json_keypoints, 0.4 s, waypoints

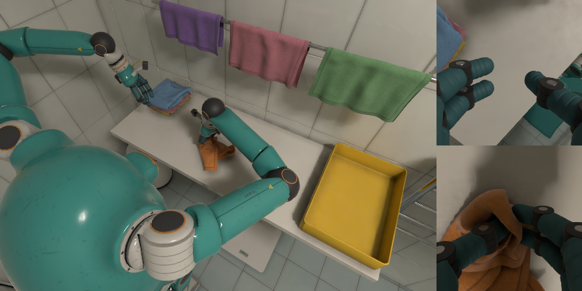R 461 5 913, 18 30 -94, 98 -1 19, 0, tips 0 -7 143, 12 9 146, -12 11 145. L 398 232 1041, 19 -32 -93, -72 -69 9, 27, tips 0 23 146, 12 -22 147, -12 -22 147. Base. Camera -12 -407 1667, 48 37 -79, 58 -81 -2
{"right": {"points": [439.0, -30.2, 1025.8, 450.8, 5.5, 911.4, 470.5, 5.4, 915.1], "thumb": [0.0, -6.7, 142.9], "index": [11.5, 9.4, 146.0], "middle": [-11.5, 11.2, 145.1]}, "left": {"points": [375.3, 270.6, 1152.3, 381.1, 216.1, 1042.9, 415.3, 248.7, 1038.8], "thumb": [0.0, 22.8, 145.5], "index": [11.5, -21.8, 146.8], "middle": [-11.5, -21.6, 146.8]}, "base": [0.0, 0.0, 0.000]}

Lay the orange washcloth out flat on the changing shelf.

{"right": {"points": [439.4, -6.4, 1013.7, 451.4, 29.6, 899.4, 471.1, 29.5, 903.2], "thumb": [0.0, 3.9, 137.4], "index": [11.5, -1.6, 141.0], "middle": [-11.5, 0.9, 141.2]}, "left": {"points": [375.3, 270.7, 1152.2, 381.0, 216.1, 1042.9, 415.4, 248.8, 1038.7], "thumb": [0.0, 23.6, 145.0], "index": [11.5, -22.6, 146.2], "middle": [-11.5, -22.0, 147.4]}}
